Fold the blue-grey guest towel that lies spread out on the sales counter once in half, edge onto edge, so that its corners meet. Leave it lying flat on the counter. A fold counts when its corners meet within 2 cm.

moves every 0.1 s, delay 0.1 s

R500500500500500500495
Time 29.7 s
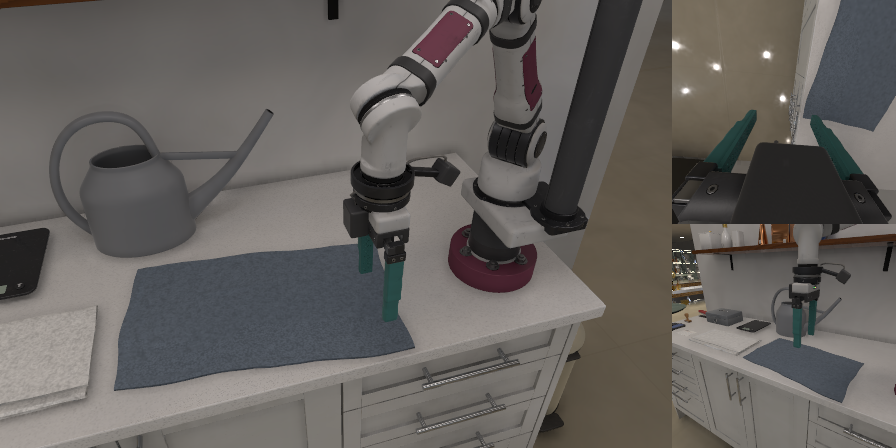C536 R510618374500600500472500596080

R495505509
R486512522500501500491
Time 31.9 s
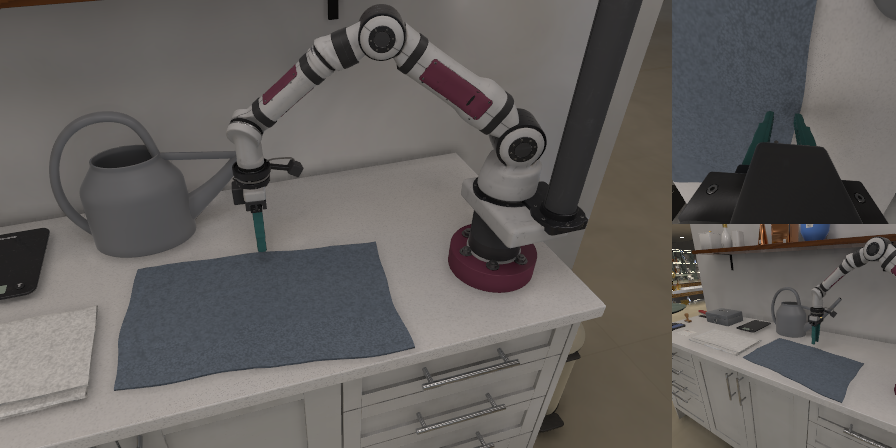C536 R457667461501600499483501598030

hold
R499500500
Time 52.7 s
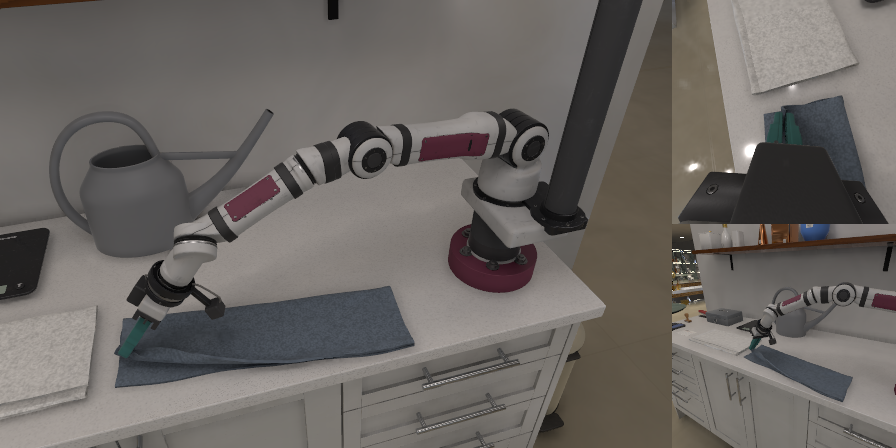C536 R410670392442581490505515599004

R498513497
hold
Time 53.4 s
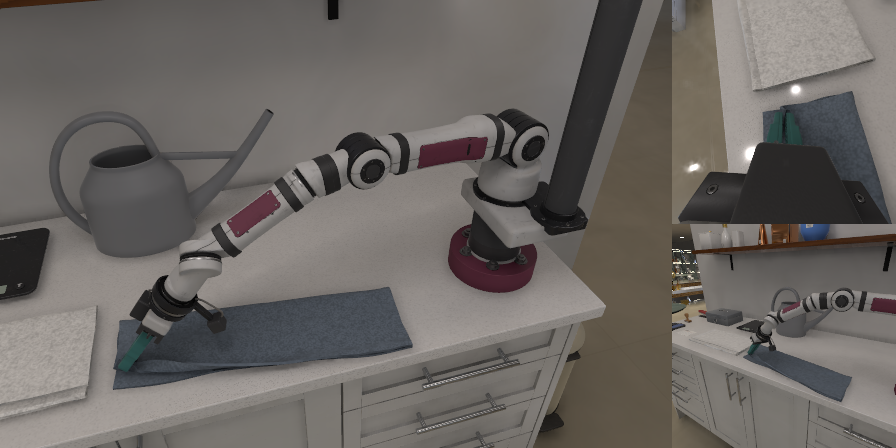C536 R409674391440579489503516599007

hold
hold
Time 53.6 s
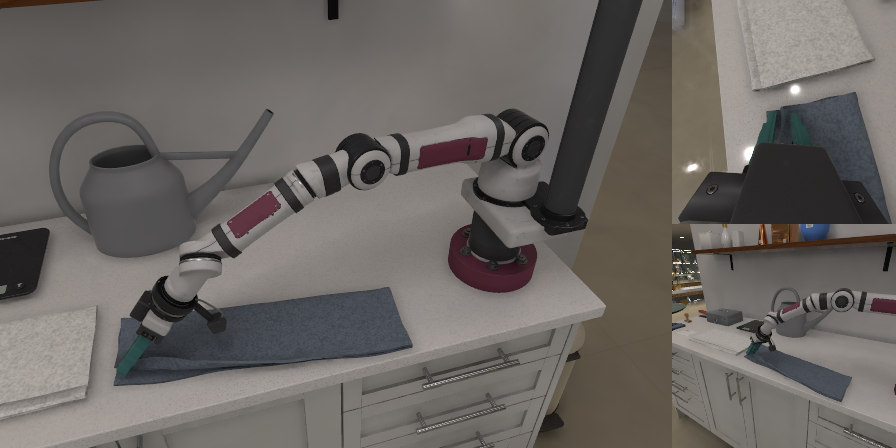C536 R409674391440579489503516599027

hold
R502493499500500499505
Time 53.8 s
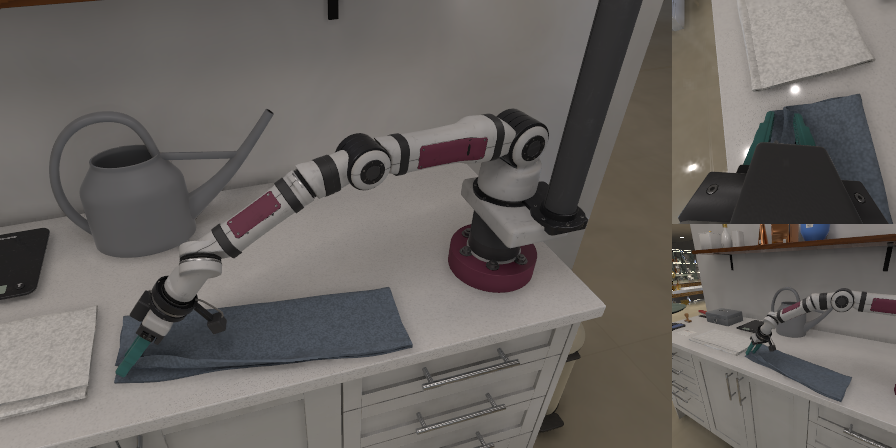C536 R409674391440579489503516599028

R505478498
R511466499501499497513
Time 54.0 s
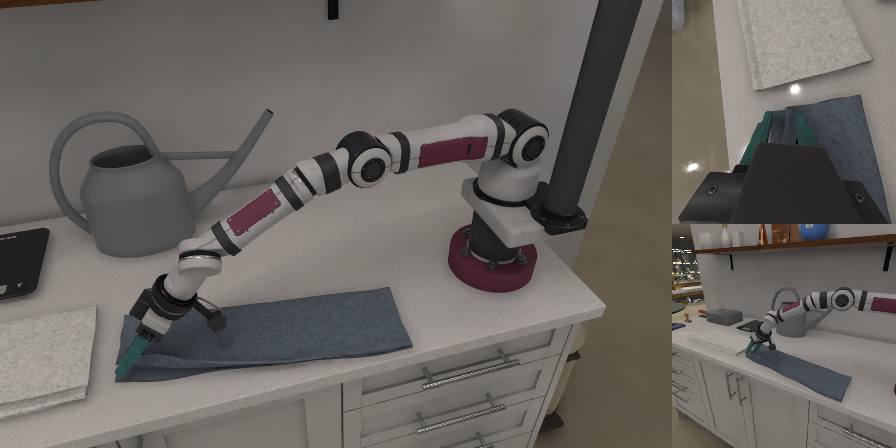C536 R410672390440580489503516599033

R518458503502497493500
R524456507503495490514
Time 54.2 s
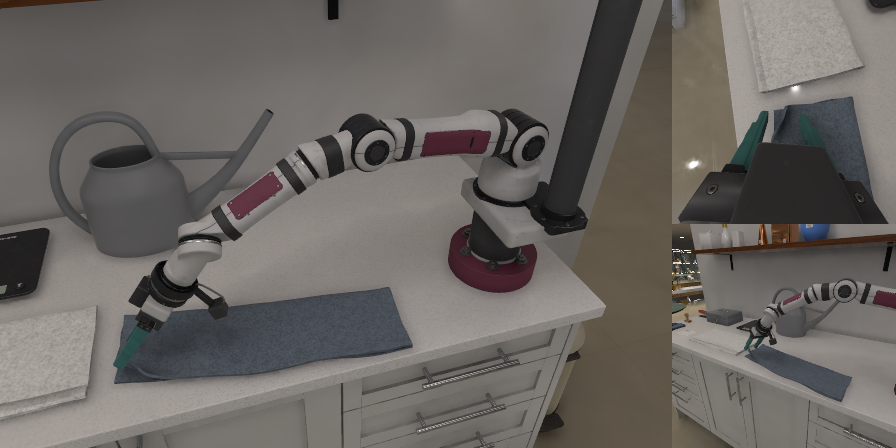C536 R412665390442581489502515599046

R528456510504493487500
R527460510505493487511
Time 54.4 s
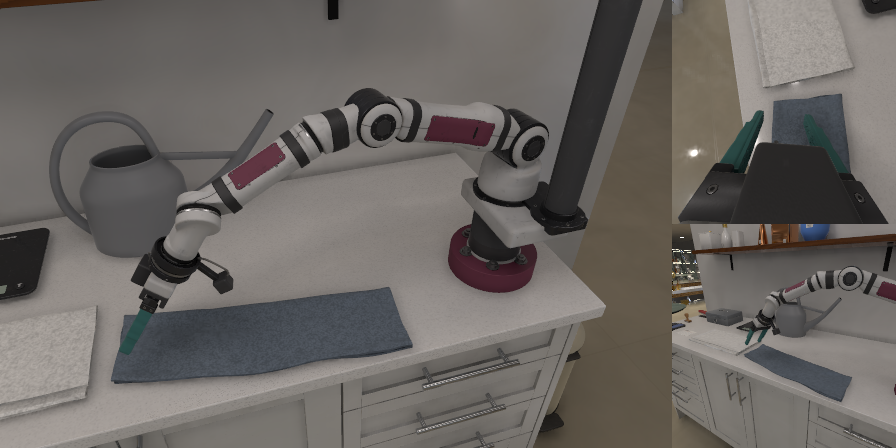C536 R419653393451586488498512599060

R525466509505494487500
R519476507503496490500
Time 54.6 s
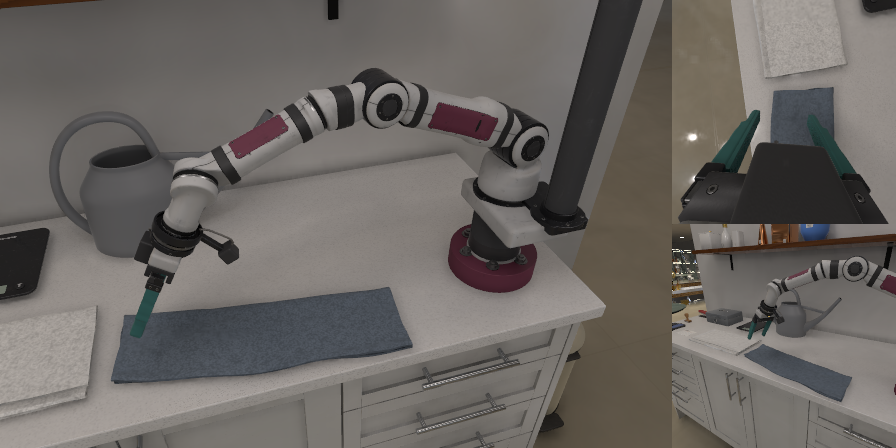C536 R423647394457590489495510599070

R509488504
R503497501
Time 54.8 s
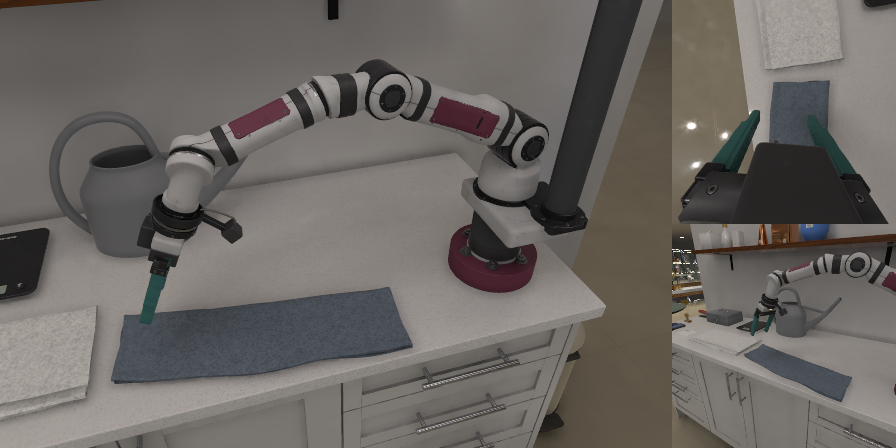C536 R426643395463592489493509599070

hold
hold
